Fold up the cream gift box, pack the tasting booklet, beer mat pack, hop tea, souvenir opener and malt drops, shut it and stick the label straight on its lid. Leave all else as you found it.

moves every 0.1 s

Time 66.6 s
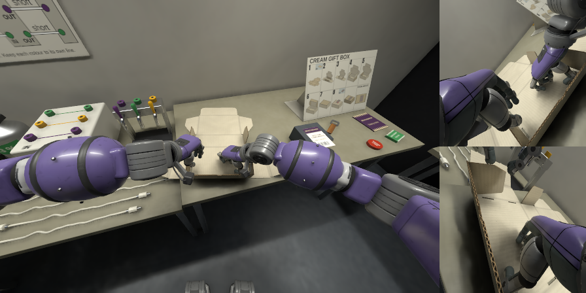C550 R511628331501600499429501570034t517515607i515582610m506544575r490540566e592572275 L480602323502599517460516410020t515470624i524435625m507435625r490459564e395555272 E500550

R493492504500509500500t499501500i501497499 L496496512498518503500t500501500e492480500
R492498503500510500500i501496498 L496497512498518503500e494481502
R492500504500511500500 L497497512498518502500e496483502
R492500504500511500500i500498499 L497496512498518502500
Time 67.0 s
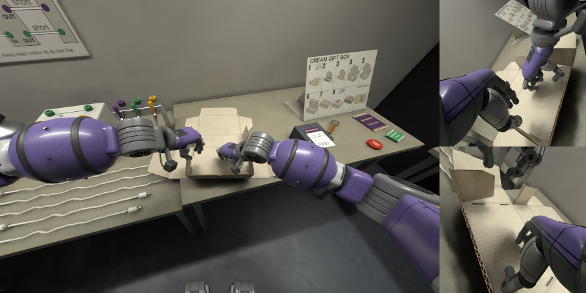C550 R508626332500600499439501579031t516515607i516579608m506544575r490540566e588575276 L478600328502599513437511424022t515472624i524435625m507435625r490459566e393547273 E500550

R493500504500510500500 L496496513498518502500
R493502503500510500500 L496497512498518503500
R493501504500510499500 L496497512499518503500
R493501504500510499500 L497497512499518502500
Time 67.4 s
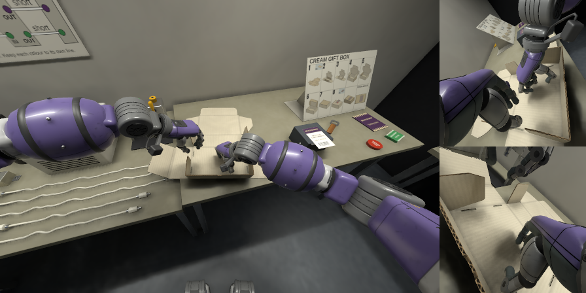C550 R505627334501600499452502588031t516515607i516578607m506544575r490540566e582578277 L476599333501599510418507443022t515472624i524435625m507435625r490459566e394541275 E500550

R493501503500510500500 L497496512498518502500
R493501503501510500500 L497496512498518503500
R493502504501510500500 L497496512498518503500
R495507502500506500500 L497498513498518503500
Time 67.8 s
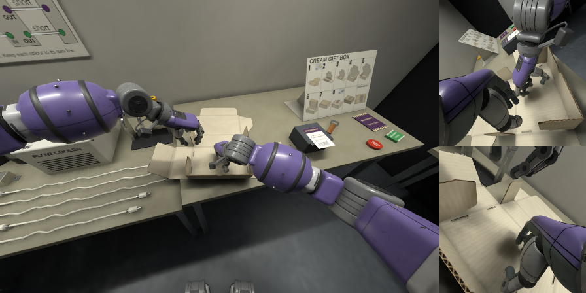C550 R502627336500600499466501594031t516515607i516578607m506544575r490540566e577581277 L475597339500600507406502467022t515472624i524435625m507435625r490459566e397539280 E500550

R499512500 L497498515499518503500
R500514500 L496498520499518503500e520499518
R500512500 L495500527500516503500
R501514499 L494505537502509502500
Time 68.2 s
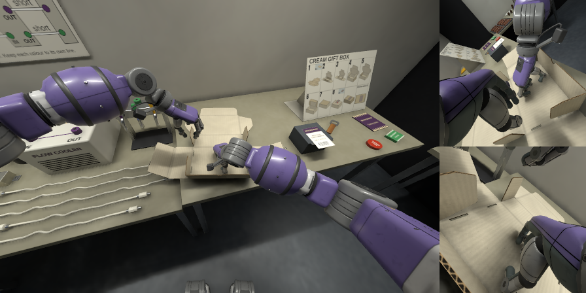C550 R501630336500600499468501595030t516516607i516578607m506544575r490540566e575582277 L473596348497600507400498493022t515472624i524435625m507435625r490459566e406540288 E500550

R501518500 L494511546504502501500
R501519500 L493518548505497501500
Ri500501501 L494526542504496501500
L496538527503498501500e526515509
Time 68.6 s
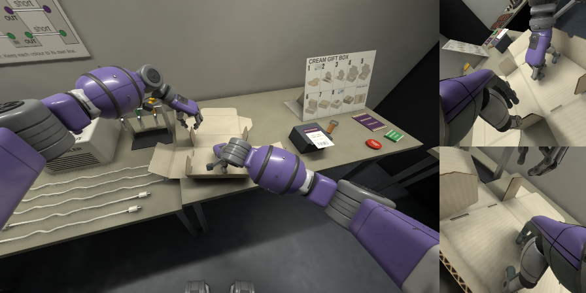C550 R501630337500600499468501595030t515516607i516578607m506544575r490540566e575582278 L470603367497599512400498492022t515472624i524435625m507435625r490459566e420545296 E500550

Rt502499500 L498546512502499501500e518519503
Ri500501502 L498531505
hold
Rt503499501
